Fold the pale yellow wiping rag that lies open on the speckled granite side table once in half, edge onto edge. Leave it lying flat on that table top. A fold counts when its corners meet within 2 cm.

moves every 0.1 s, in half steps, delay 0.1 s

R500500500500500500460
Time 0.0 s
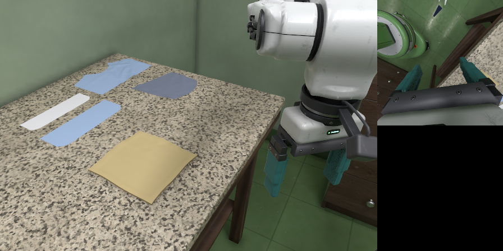C535 R545587334500600500403500475094e551544416

R496500502500500500460
R490498506498502500460
R485498513496504500500
R481498519496506500460
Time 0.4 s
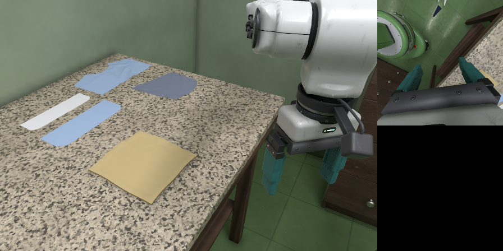C535 R544587335500600499403500476086e551544417

R475498523496508500462
R469496526494508502500
R463496530492508502500
R458498534492510500500
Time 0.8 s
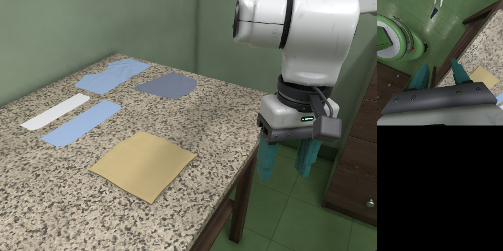C535 R539587340499600496402498481055e549544423

R454498538492512500500
R450496543490514502500
R444496547490514502500
R440494549490516502500
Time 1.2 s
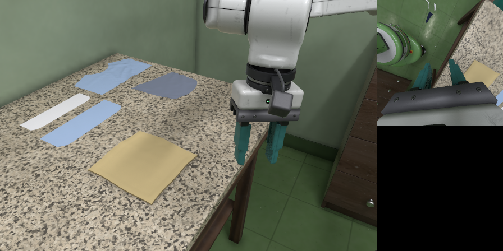C535 R528586349497599488401496491044e549545433

R435494553488518503500e503512550
R431492556486518503500
R427494558486518501500
R427496558486518503500
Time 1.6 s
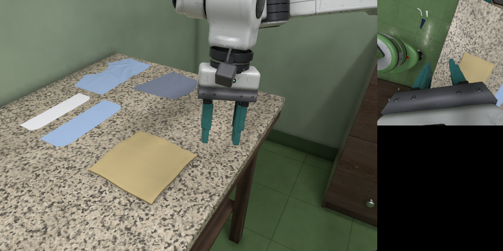C535 R515585359494598481400494502044e549548444

R427498558486518503500
R425496560486520503500
R421492560486520503500
R421492562486520503500
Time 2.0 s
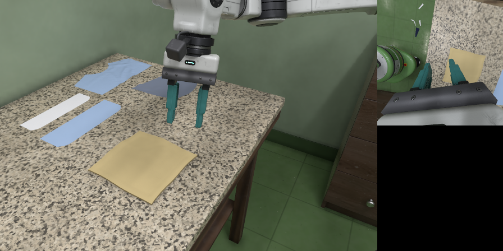C535 R497584373489595471402494518044e551549453

R423494562486518503500
R427494562486518505500e505508520
R429494560488518505500
R429496558488518503500
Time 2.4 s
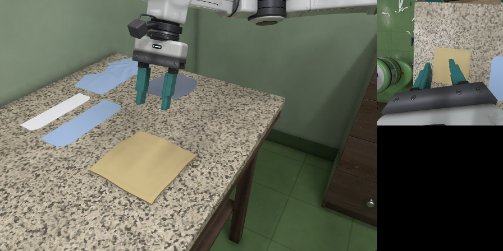C535 R481583386483592464405495532044e552550459

R434494551488516503500
R442496547488514503500
R448496543490514502500
R452496540492514502500
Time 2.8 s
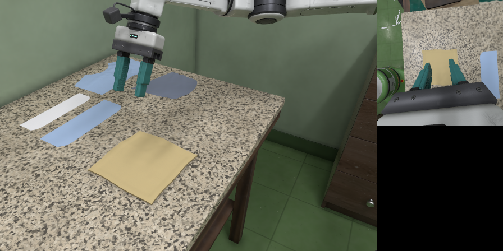C535 R467582398477588458410497543044e552549460

R456494534492512502500
R462494532494510502500
R467494528494508502500
R473496521494506502500
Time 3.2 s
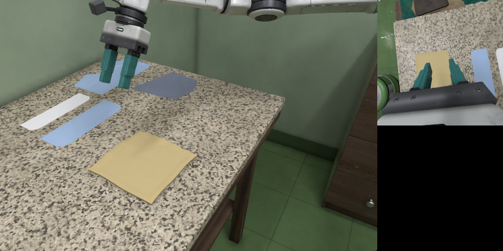C535 R458581405473585456414499550044e551546458

R477498517496506500500
R483498513498506500500
R488496509
R496498504
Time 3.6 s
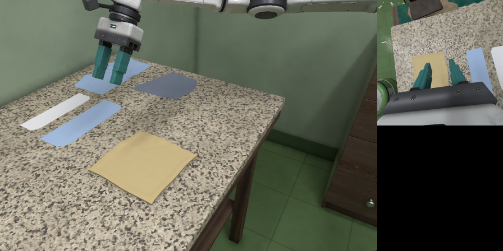C535 R454580408471584454415500553044e551544455

hold
hold
R500500500
R500504500
R500512500e502516500
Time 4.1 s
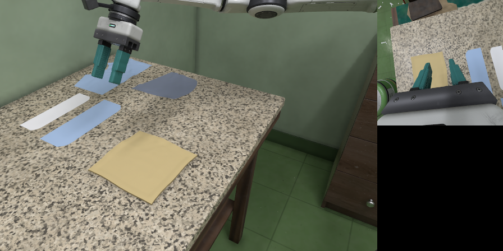C535 R454580409471584454416500554044e550544455

R500526500e502530500
R500538500e500544502
R500546498e500548502
R500558498e502554502
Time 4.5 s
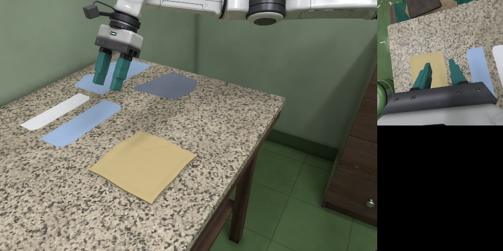C535 R454586409471584454416500554044e550549455

R500554500e502552502
R500548500e500550502
R500546500e500548502
R500546500e500548502
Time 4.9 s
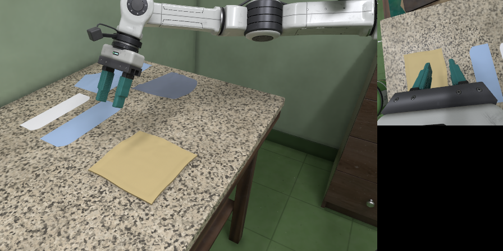C535 R454597409470584454416500554044e551560455

R500544500e500548502
R500542500e500546502
R500544500e500546502
R500546500e500548502
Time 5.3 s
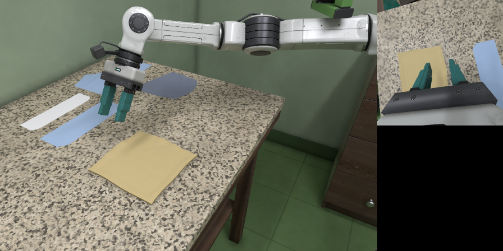C535 R454606409470584454416500554044e551570455

R500544500e500546502
R500536500e500542502
R500522500
R500510500e502514500
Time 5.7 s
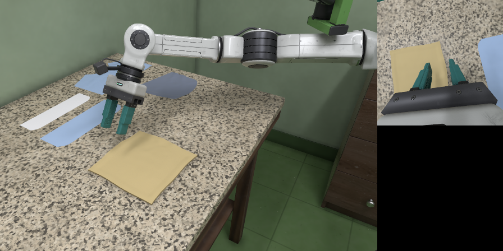C535 R454617409471584454416500554044e550580455

hold
hold
hold
hold
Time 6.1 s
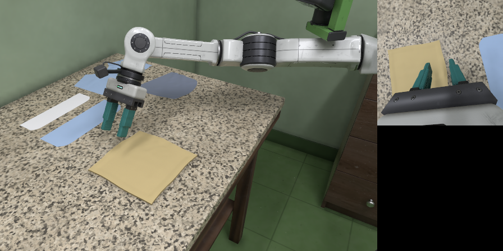C535 R454618409471584454416500554044e550581455

R502504498500500500494
R502508498
R502514500
R502518500500500500504
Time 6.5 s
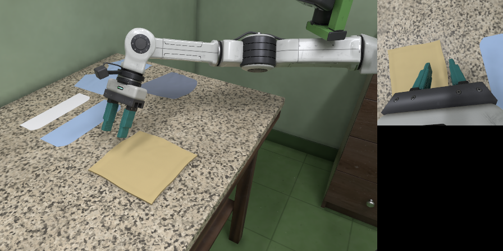C535 R454619409471584454416500554044e550582455

R504524498
R506528498
R506530498
R506526498
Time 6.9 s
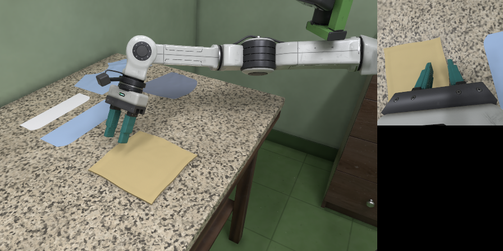C535 R455624408471584454416500554038e551585456

R504524498
R504522498
R502516498
R502512500
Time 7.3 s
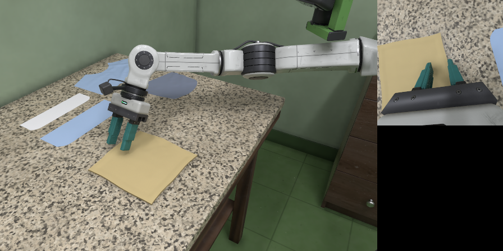C535 R455629408471584454416500554038e552589456

hold
hold
hold
R500502500
hold
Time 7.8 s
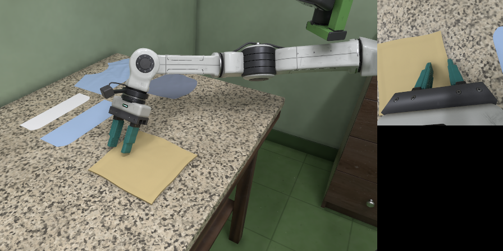C535 R456630408471584454416500554038e552590457

R502506498
R502508498
R502508500
R504508500
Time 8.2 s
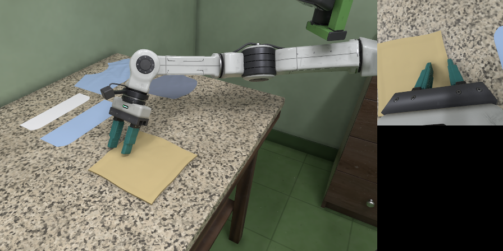C535 R456631408470584454416500554038e552590457

R504508500500500500500
hold
hold
R502508500500500498496
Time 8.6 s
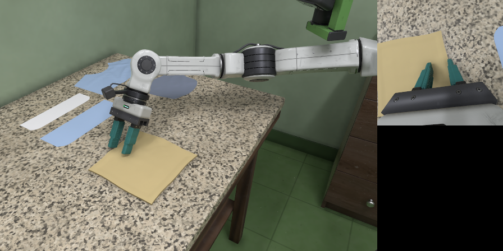C535 R456631408470583454416499554038e553591458

hold
hold
hold
hold
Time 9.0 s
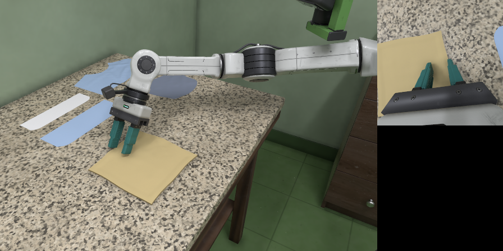C535 R456631408470583454416500554034e553591458

hold
R502508500502500500496
hold
R500508500502500498495
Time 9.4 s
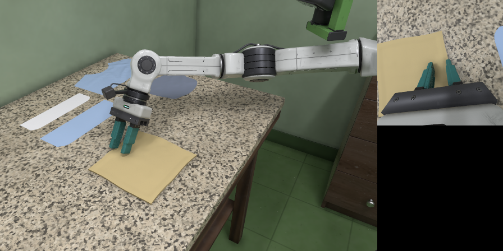C535 R456631408470583454416499554030e553591458

hold
hold
R500506500500500500500
R500506500500500500496
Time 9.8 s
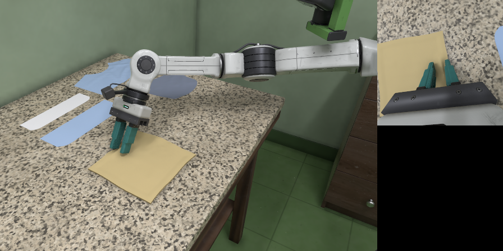C535 R456631408470584454416500554026e552590457

hold
R500508500500500500496
hold
hold
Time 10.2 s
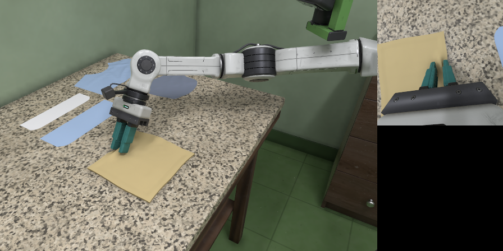C535 R456631408470583454416500554018e553591457

R502508502502500498495
hold
hold
hold
R500508500500500500496
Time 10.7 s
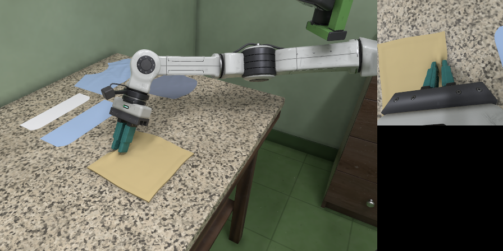C535 R456631408470584454416500554014e552590457

hold
hold
hold
R500508500502500500497
